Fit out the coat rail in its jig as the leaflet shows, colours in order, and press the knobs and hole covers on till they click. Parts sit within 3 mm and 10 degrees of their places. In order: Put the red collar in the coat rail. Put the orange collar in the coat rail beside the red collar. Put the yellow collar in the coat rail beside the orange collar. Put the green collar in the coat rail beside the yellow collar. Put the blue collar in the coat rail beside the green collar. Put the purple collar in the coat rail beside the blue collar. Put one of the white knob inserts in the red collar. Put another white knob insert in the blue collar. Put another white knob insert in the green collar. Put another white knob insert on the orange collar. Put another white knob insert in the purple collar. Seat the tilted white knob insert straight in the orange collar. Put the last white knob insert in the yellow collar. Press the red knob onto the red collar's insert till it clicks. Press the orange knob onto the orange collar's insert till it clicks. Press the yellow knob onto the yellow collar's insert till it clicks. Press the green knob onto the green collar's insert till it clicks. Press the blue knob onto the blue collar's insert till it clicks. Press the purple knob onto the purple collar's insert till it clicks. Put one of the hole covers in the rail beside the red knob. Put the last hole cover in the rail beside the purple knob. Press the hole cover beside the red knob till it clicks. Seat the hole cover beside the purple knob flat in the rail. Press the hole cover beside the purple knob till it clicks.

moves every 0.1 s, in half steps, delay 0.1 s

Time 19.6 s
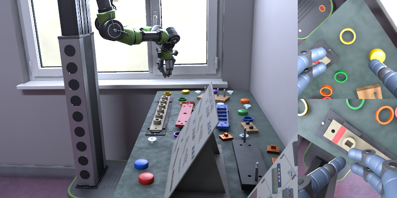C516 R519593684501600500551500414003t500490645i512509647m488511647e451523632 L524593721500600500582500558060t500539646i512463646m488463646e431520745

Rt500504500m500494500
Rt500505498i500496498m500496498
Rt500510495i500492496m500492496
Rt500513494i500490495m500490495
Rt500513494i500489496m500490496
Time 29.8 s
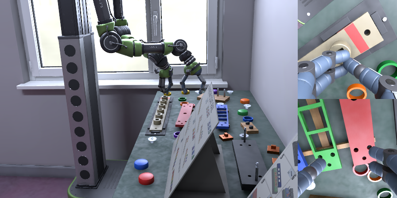C516 R550605633500600500407500536060t500461646i512538646m488538646e449536627 L519617683498600498576502565000t500505644i512493645m488493645e454537736

R487492432500518500500 L603432431501532498500t500523500i500479500m500479500
R487498426500518500500 L624468419503536497500
R487502426500518500500 L616530425503538497500
R487504430498516499500 L589580441501536496500
R489508446498514499500 L551600466501530498500
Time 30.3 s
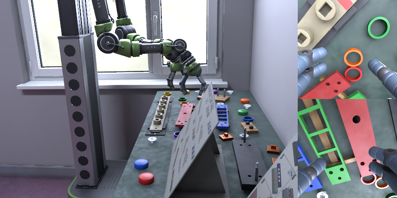C516 R548604621500600501411500546060t500461646i512538646m488538646e446536626 L537609671499600500588501548059t500539646i512463647m488463647e465536725

R490510461498512499500 L522592484499522497500
R492510479 L506560496
L497532501
L497512501
hold
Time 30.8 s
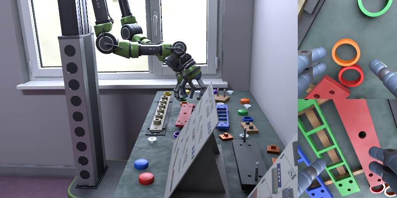C516 R546606613500600500415500553060t500461646i512538646m488538646e446536625 L544624666500600500594500535060t500539646i512463647m488463647e472534717

hold
hold
L499510502
L499520504
L499528504
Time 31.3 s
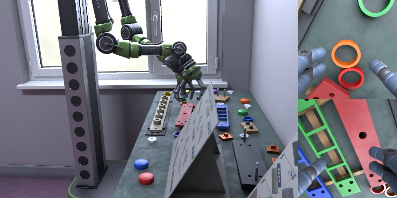C516 R546606613500600500415500553060t500461646i512538646m488538646e446536625 L544625666500600500594500535060t500539646i512463647m488463647e472534717

L497532503
L497526501
L498518499
L498510499
hold
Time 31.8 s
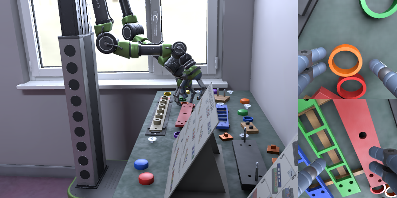C516 R546606613500600500415500553060t500461646i512538646m488538646e446536625 L544630667500600500594500535060t500539646i512463647m488463647e474533715

hold
L499500502i500499500m500499500
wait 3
Lt500496500i500504500m500504500
Lt500495500i500505500m500505500
Lt500495500
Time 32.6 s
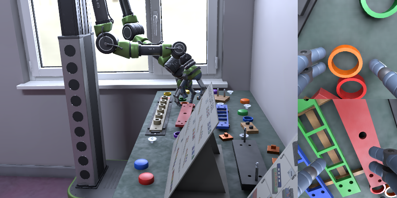C516 R546606613500600500415500553060t500461646i512538646m488538646e446536625 L544631667500600500594500535058t500538646i512463647m488463647e475533715

Lt500495500i500505500m500505500
Lt500495500i500505500m500505500
Lt500495500i500505500m500505500
Lt500495500i500505500m500505500
Lt500495500i500505500m500505500
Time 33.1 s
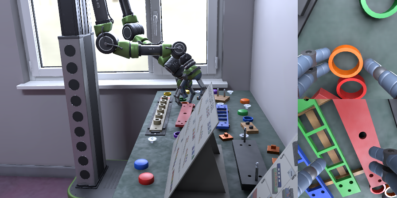C516 R546606613500600500415500553060t500461646i512538646m488538646e446536625 L544631667500600500594500535045t500531646i512469647m488469647e475533715

L497494501t500495500i500506500m500506500
L497470501500502500500t500499500i500501500m500501500
L497438501t500494498i500504499m500504499
L499400502500506500500t500488496i500508497m500508497
L496372505500506500500t500484495i500511497m500511497
L495354509500508500500t500486496i500511497m500511497
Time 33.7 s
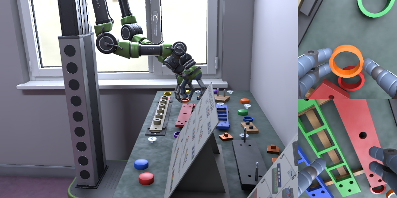C516 R546606613500600500415500553060t500461646i512538646m488538646e446536625 L544623667500600500594500534040t500528645i512471647m488471647e471534718

R498496506 L493348515500508500500i500512497m500512497
R501488528500496500500 L491346520500510500500
R506480557500494500500 L488348530502510501500
R510480596500490500500 L481358551502510501500
R515484627500486500500 L474376573501510503500
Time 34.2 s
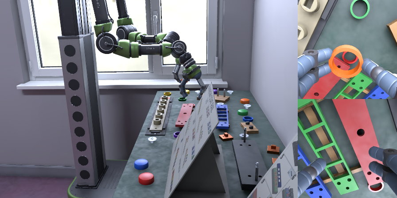C516 R547605616500600500414500552060t500461646i512538646m488538646e446536625 L543595669501600500596500528039t500527645i512472646m488472646e464536726

R515490646500484500500 L465416600500508500500
R515498652500484500500 L460456615500508500500
R515516651500484500500 L461492605500506500500
R513540637502484501500 L468510582502506501500
R510576604502484501500 L482514549
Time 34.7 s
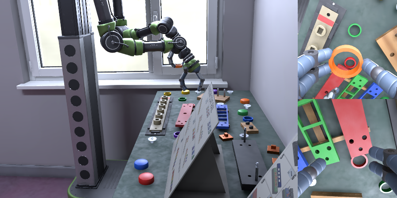C516 R550603642500600499410501543060t500461646i512538646m488538646e451536629 L537579687500600499597500523039t500527645i512472646m488472646e453537736

R505602567502484501500 L490508524
R501604534
R497588514503492499500 L497500501
R497556503
hold
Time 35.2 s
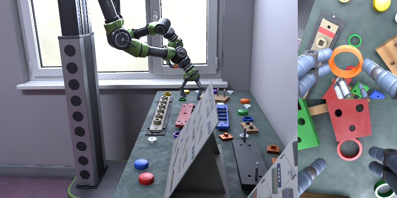C516 R552620656500600500406500535060t500461646i512538646m488538646e460534634 L535581693500600500598500521039t500527645i512472646m488472646e448536740

R498510499500498500500
hold
hold
hold
hold
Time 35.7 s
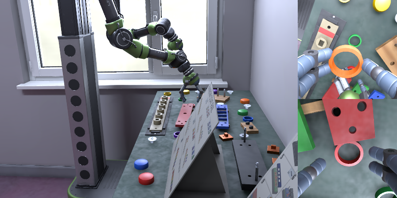C516 R551624657500600500406500534060t500461646i512538646m488538646e461533635 L535581693500600500598500521039t500527645i512472646m488472646e448536740

R498502499
R498508499
R498512499
R498514499501500498500
R498514499
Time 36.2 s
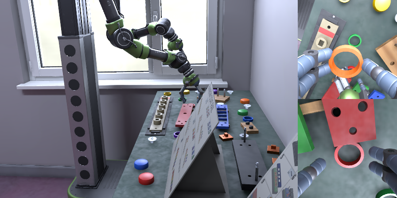C516 R551626656499600500406500533060t500461646i512538646m488538646e462533635 L535581693500600500598500521039t500527645i512472646m488472646e448536740

R496514499
R498514499
R498514499
R498514499
R498514499
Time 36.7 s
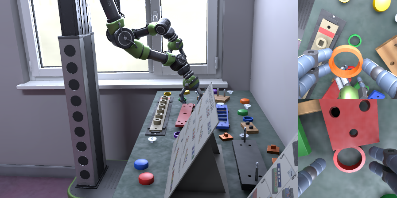C516 R551629656500600500406500533060t500461646i512538646m488538646e463533635 L535581693500600500598500521039t500527645i512472646m488472646e448536740

R498512499
hold
hold
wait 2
Rt500505500i500495500m500495500 L499492508500496500500
L500488519500492500500
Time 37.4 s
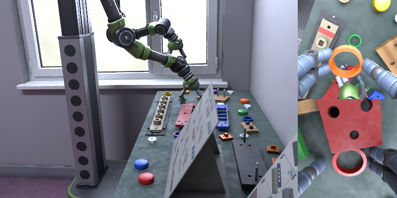C516 R551631656500600500406500534060t500461646i512538646m488538646e464532636 L535581693500600500598500521039t500527645i512472646m488472646e448536740

Rt500505500i500495500 L503486535500488500500
Rt500505500i500495500m500495500 L506488546500486500500
Rt500505500i500495500m500495500 L507492555500484500500
R497494501t500505500i500495500m500495500 L508494559500482500500
R497466501t500505500i500495500m500495500 L508498559500480500500
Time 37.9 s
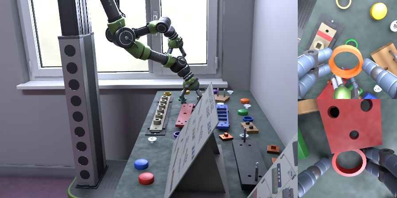C516 R551631656500600500406500534046t500468646i512531647m488531647e464532636 L536579700500600500596500528039t500527645i512472646m488472646e447536740

R495430503t500502500i500495500m500495500 L508500559500480500500
R489388509t500503499i500498500m500499500 L508502558500482500500
R472364520501500503500t500508498i500495499m500495499 L507506555501484498500
R440380548t500514496i500492498m500492498 L504508544503486499500
R406414572t500515496i500489497m500489497 L502512532503488499500
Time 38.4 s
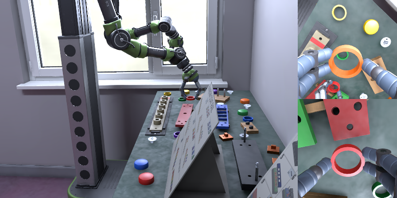C516 R550617658500600500406500534041t500470646i512528647m488529647e457534633 L538579711500600499592501540039t500527645i512472646m488472646e444536740

R380456595t500515496i500488497m500488497
R369488602501500504500
R374524599
R388554589 L500500500
R418572561
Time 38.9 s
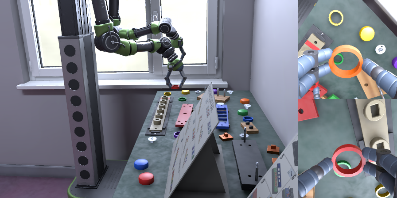C516 R530607674499600501406499534039t500472645i512528647m488528647e444536631 L538581716500600500589500545039t500527645i512472646m488472646e443536739

R452572537
R478552516
hold
hold
hold
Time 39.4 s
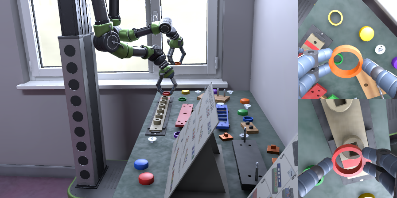C516 R519619683498600501406498534039t500472645i512528647m488528647e444536632 L539581716500600500589500545039t500527645i512472646m488472646e443536739

hold
hold
hold
R499500497
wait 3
R489500494
R483500488
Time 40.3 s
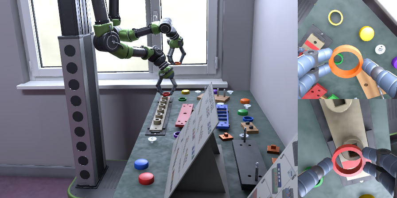C516 R519619682498600501406498534039t500472645i512528647m488528647e444536632 L539581716500600500589500545039t500527645i512472646m488472646e443536739

R481500487
R485498489
R489498494
hold
hold
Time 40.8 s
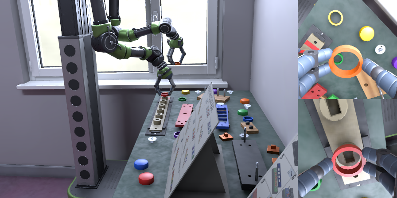C516 R517619680498600501406498534039t500472645i512528647m488528647e442537630 L539581715500600500589500545039t500527645i512472646m488472646e443536739

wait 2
R498502499
R498506499
R498508499
R498510499
R498510499
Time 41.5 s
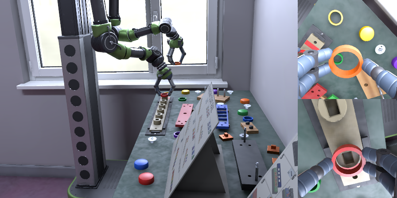C516 R516620680498600501406498534039t500472645i512528647m488528647e442537630 L539581716500600500589500545039t500527645i512472646m488472646e443536739

R498512499
R498512499
R498512499
R498512499
R498512499
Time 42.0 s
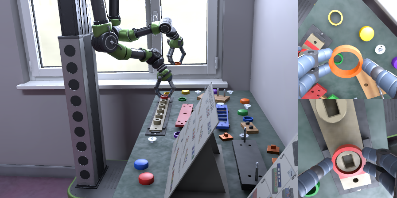C516 R516623680498600501406498534039t500472645i512528647m488528647e442537630 L539581716500600500589500545039t500527645i512472646m488472646e443536739

R498512499
R498512499
R498512499
R498512499
R498510499
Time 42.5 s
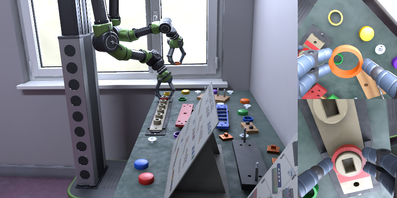C516 R516625680498600501406498534039t500472645i512528647m488528647e443536631 L539581716500600500589500545039t500527645i512472646m488472646e443536739

Rt500513497i500488497m500488497
hold
hold
R498498499
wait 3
R498500499
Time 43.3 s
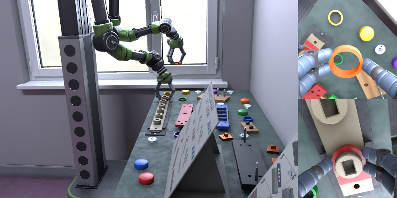C516 R516626680498600501406498534039t500472645i512528647m488528646e443536631 L539581716500600500589500545039t500527645i512472646m488472646e443536739

hold
Rt500510498i500491498m500491498
Rt500503499i500497499m500497499
Rt500499500i500501500m500501500
Rt500498500i500502500m500502500
Rt500497500i500503500m500503500
Rt500496500i500504500m500504500
Rt500491500i500509500m500509500
Ri500507500m500507500
hold
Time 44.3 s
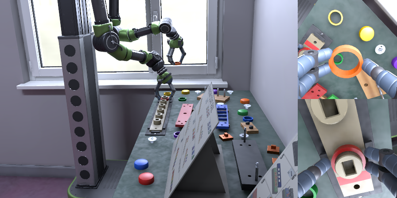C516 R516626680498600501406498534049t500466645i512533647m488533647e443536631 L539581716500600500589500545039t500527645i512472646m488472646e443536739

hold
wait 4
R498494499
R498470499
R499438497500502500500 Lt500488497i500512497m500513496
R502396488500512500500
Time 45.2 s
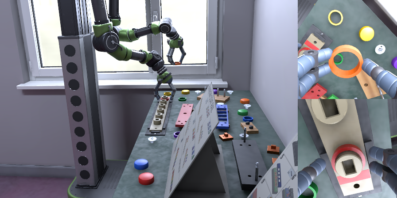C516 R516625680498600501406498534060t500461645i512538647m488538646e443536631 L539581716500600500589500545039t500527645i512472646m488472646e443536739

R508370469500520500500 L496496494
R520384427500528500500 L485490474500498500500
R531418386500532500500 L471482446500494500500
R541456351498532499500 L456482410500492500500
R546480336498532499500 L442484382499490502500
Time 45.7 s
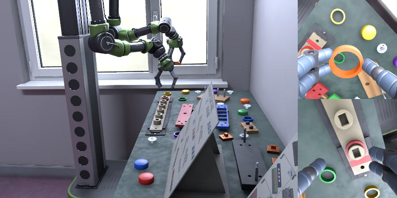C516 R519605672498600502411498545060t500461645i512538647m488538646e438537626 L537580713500600500589500546039t500528645i512472646m488472646e444536740

R548492329498532499500 L434490362499488502500
R547498326496534499500 L430496357499488502500
R548500324496534499500 L428510354499488502500
R550500325497534497500 L429526358497488501500
R550500325497532497500 L435556371497486501500
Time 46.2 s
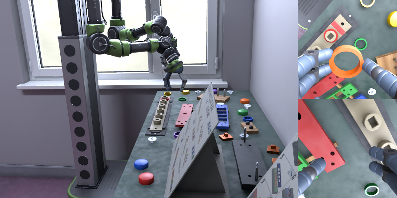C516 R529603639498600502423498564060t500461645i512538647m488538646e434537625 L526578687500600501585500552039t500528645i512472646m488472646e451537739

R549500327497532497500 L442586388497486503500
R548502330496532499500 L455616413499486504500
R545506338496530499500 L466636436497488503500
R538512365496526499500 L478646459497488501500
R528518398496520499500 L485646476497488501500
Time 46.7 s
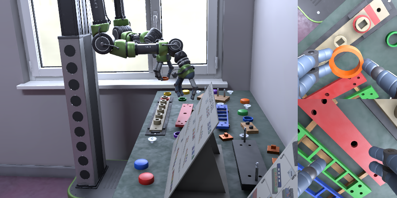C516 R539603606499600502439498579060t500461645i512538647m488538646e443537625 L515595666499600500580501560039t500528645i512472646m488472646e458537730

R516516438 L491624489497490501500
L495596496
L496558501
L497528501498498499500
hold
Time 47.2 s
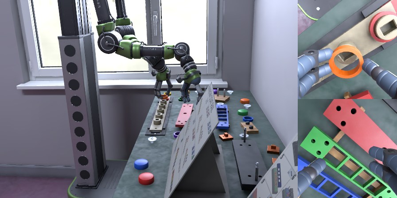C516 R543606593500600500446500584060t500461645i512538647m488538646e449536623 L514618663498600499576502564039t500528645i512472646m488472646e461536724

hold
R500498500
hold
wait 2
R499498504
hold
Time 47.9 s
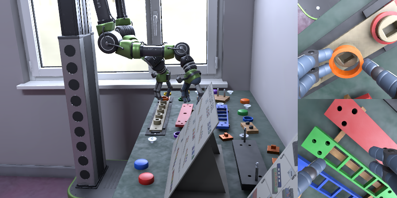C516 R543606593500600500446500584060t500461645i512538647m488538646e449536623 L514620663498600498576502565039t500528645i512472646m488472646e461536724

hold
L497500501
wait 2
L497500501
L497504503
L497508503
L497510503
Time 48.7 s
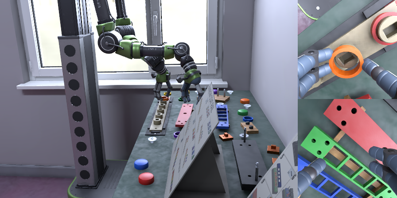C516 R543606593500600500446500584060t500461645i512538647m488538646e449536623 L513620663498600499576502565039t500528645i512472646m488472646e461536724

L497510501
L497512501
L497512501
L500512500
L500512500
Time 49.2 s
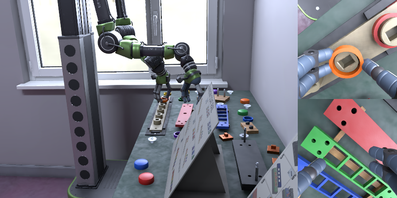C516 R543606593500600500446500584060t500461645i512538647m488538646e449536623 L513623663498600499576502565039t500528645i512472646m488472646e462536723

L499512502
L497512501
L497512501
L497512501
L499512502t500487497m500511498
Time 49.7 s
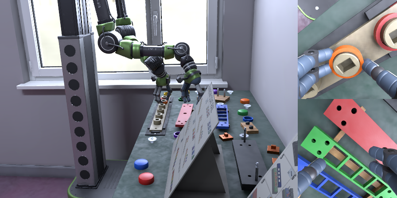C516 R543606593500600500446500584060t500461645i512538647m488538646e449536623 L513625663498600499576502565039t500528645i512472646m488472646e462536722

L500510500
hold
L497498501
hold
hold
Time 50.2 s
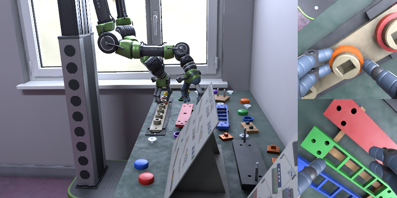C516 R543606593500600500446500584060t500461645i512538647m488538646e449536623 L513626663498600499576502565039t500528645i512472646m488472646e463536721

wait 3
Lt500490498i500509498m500509498
Lt500497499i500503499m500503499
Lt500501500i500499500m500499500
Lt500502500i500498500m500498500
Lt500503500i500497500m500497500
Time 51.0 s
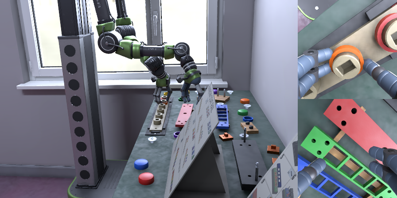C516 R543606593500600500446500584060t500461645i512538647m488538646e449536623 L513626663498600499576502565042t500530645i512471646m488471646e462536722

Lt500504500i500496500m500496500
Lt500509500i500491500m500491500
Li500493500m500493500
L500500500
Lt500502500
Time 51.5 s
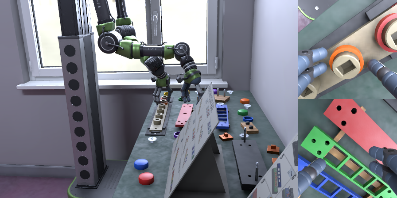C516 R543606593500600500446500584060t500461645i512538647m488538646e449536623 L513626663498600499576502565058t500538645i512463646m488463646e462536722

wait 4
L497494501
L497472501500502500500
L501440504500504500500
L510402516500514500500
L524380535500524500500
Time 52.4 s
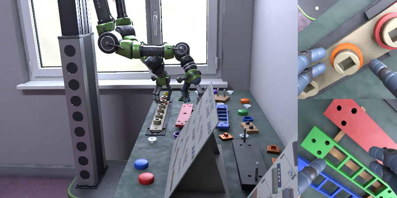C516 R543606593500600500446500584060t500461645i512538647m488538646e449536623 L513623663498600499577502564060t500539645i512463646m488462646e462536723

L546400572501534498500
L567434609501538498500
L572468638503540499500
L566486657503540499500
L544494666501542496500
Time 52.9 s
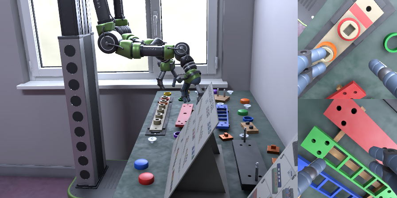C516 R543606593500600500446500584060t500461645i512538647m488538646e449536623 L522606676498600499588503547060t500539645i512463646m488462646e455537735

L519498673501542496500
L491502672502542494500
L474514666502540494500
L468552635502540494500
L474588599501536496500
